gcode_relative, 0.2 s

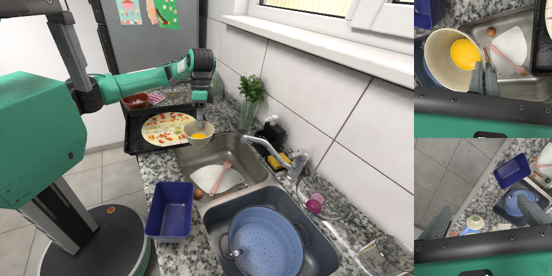R 497 -84 1380, 0 0 -100, 0 100 0, 110. L 513 324 1096, 11 -27 -96, -33 90 -29, 3. Camera 724 -175 1479, -26 72 -64, 93 37 4

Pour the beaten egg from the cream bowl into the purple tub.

T2 G91 G1 X11.6 Y-44.2 Z3.3 A3.1 B-2.3 C-6.6 S0.0
